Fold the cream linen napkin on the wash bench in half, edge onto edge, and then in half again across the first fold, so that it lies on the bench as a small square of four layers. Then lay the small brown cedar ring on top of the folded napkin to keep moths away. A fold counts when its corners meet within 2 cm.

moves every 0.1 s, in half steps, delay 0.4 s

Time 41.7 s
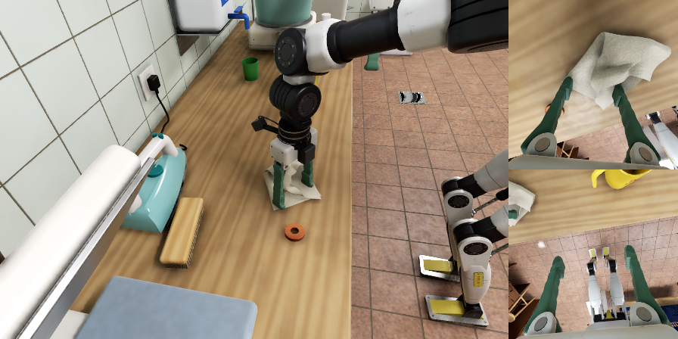C542 R573589459500600500523500597124e614483515 L518640390500600501575499567084e568527349

L500486500
L502472501500500500496
L501458503500500500497
L503450508500500500478
L510444527500504500500
L516446542500514504468
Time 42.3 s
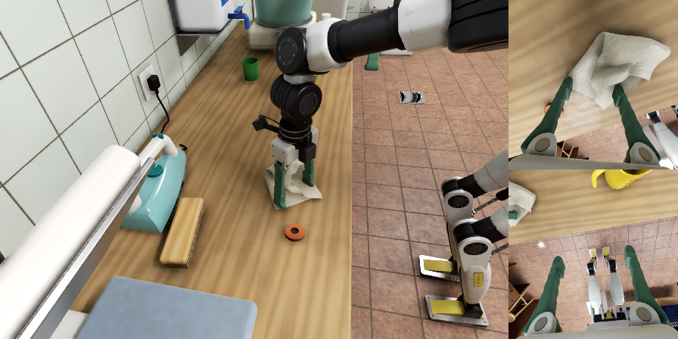C542 R573589459500600500523500597124e614483515 L518638390500600501575499567085e569525348

L522468552499532513500
L523490555500548520474
L522500552498556523500
L518502546496558522492
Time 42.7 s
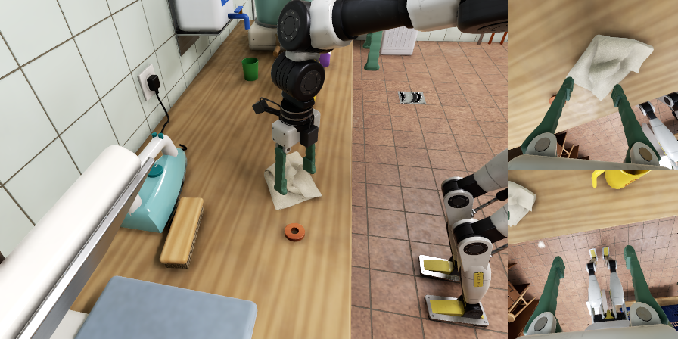C542 R573589459500600500523500597124e614483515 L519627394500600501576500565073e570518348

L518502542492558523500e502480510
L517502539489554524495e502476514
L517504534491548520500e499494511
L514508526491538515500e496516505
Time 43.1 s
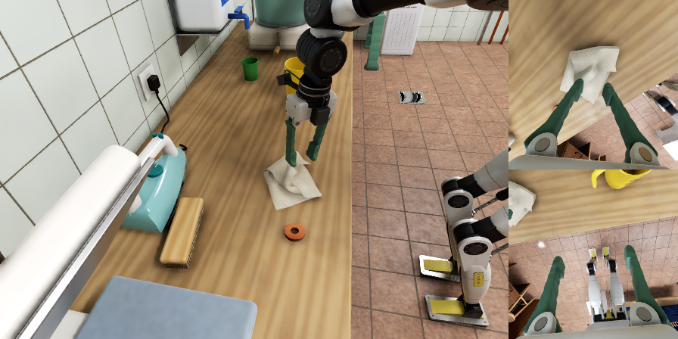C542 R573589459500600500523500597124e614483515 L524624405485599502593514533038e571514348

L506516516495522511500e494524504
L502526505
L500520500
hold
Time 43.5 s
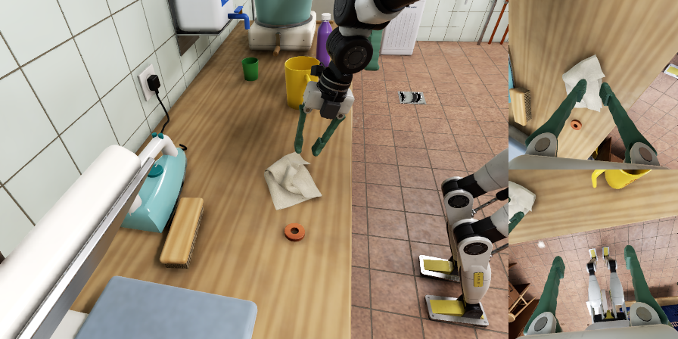C542 R573589459500600500523500597124e614483515 L528625413470595504595530494028e570513351

hold
hold
L500514504500500496500
L499528506499500493500
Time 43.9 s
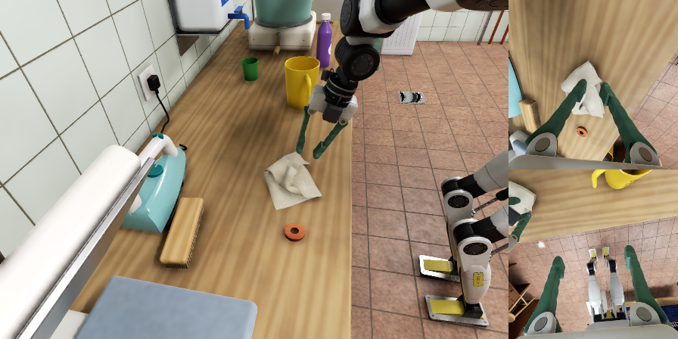C542 R573589459500600500523500597124e614483515 L528629414467594504593533487028e570516351

L500528504500500496500
L499522502501500498500
L500520500
L500518500
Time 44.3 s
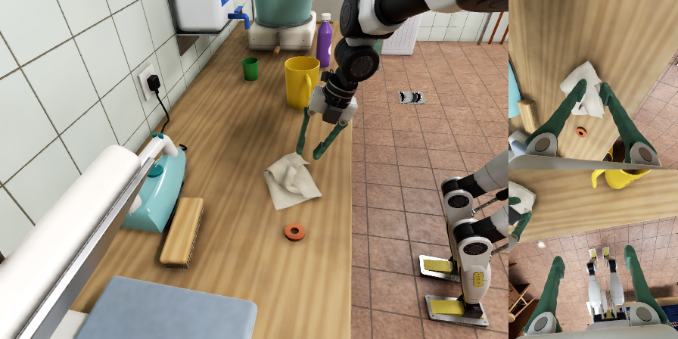C542 R573589459500600500523500597124e614483515 L529631415469595504594531487028e569518353

L500516500
L500516500
hold
hold
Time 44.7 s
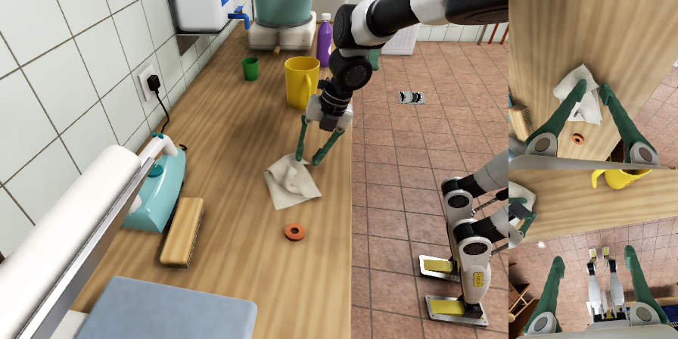C542 R573589459500600500523500597124e614483515 L528636415471595504595530487028e568521353

hold
L500500500
L500500500500500500494
L497502501499500497500
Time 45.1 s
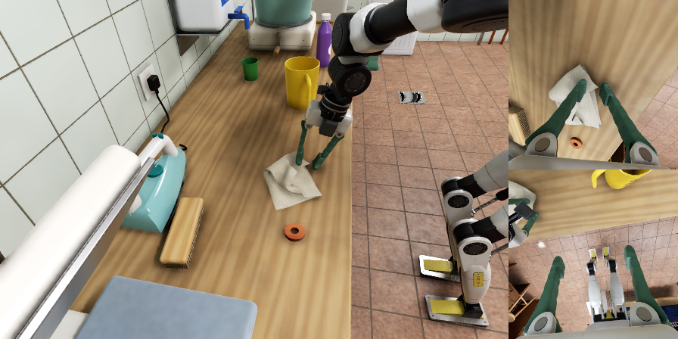C542 R573589459500600500523500597124e614483515 L528639415470595504595530487028e568523354

L493504501499500493486
L491504500499500488500
L491504500498500486490
L490504502497500483486
L490504502498500481500
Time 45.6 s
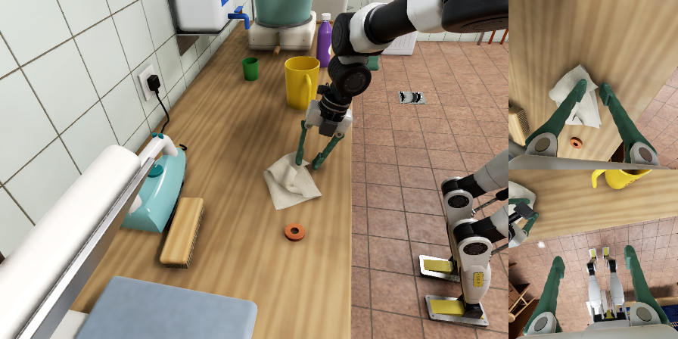C542 R573589459500600500523500597124e614483515 L528639415472596504595528487025e568523355

L493502501499500488500
hold
L500500500500500500500
hold
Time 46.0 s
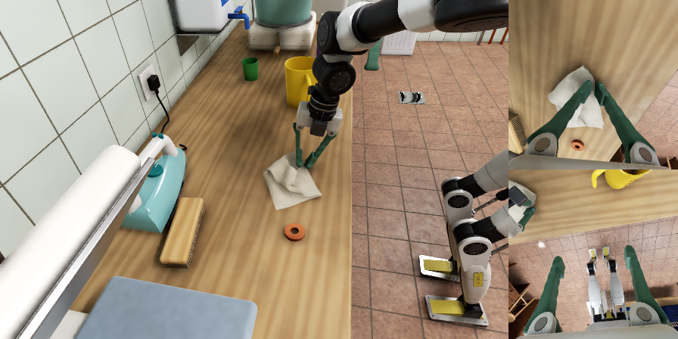C542 R573589459500600500523500597124e614483515 L526640416483599502598517487000e567524359

hold
L500488500500500500510
L500474500500500500518
L502464501
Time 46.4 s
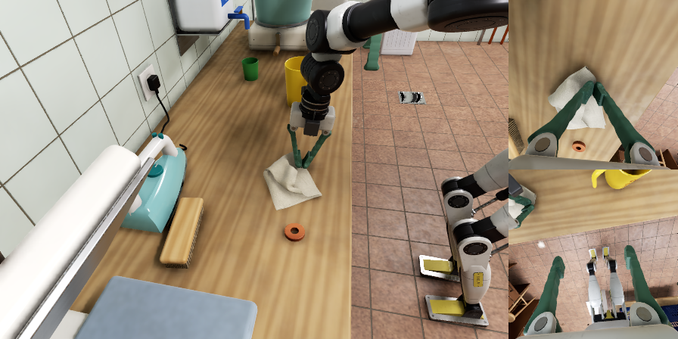C542 R573589459500600500523500597124e614483515 L525640416487599502598513487000e567524360

L504460502500500500524
L504462502
L504470500
L502484501
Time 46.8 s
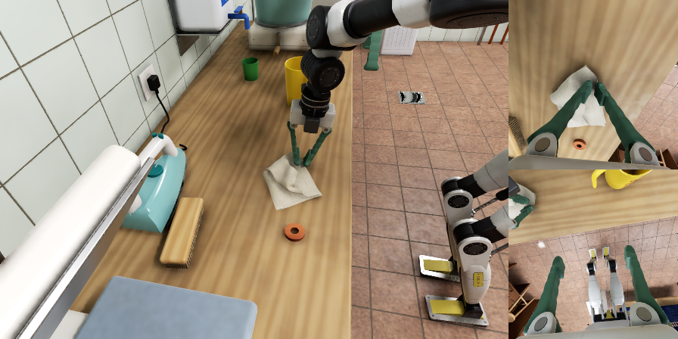C542 R573589459500600500523500597124e614483515 L525636416487599502598513487018e568521359

L500496500
hold
L500500500
L500500500500498500503
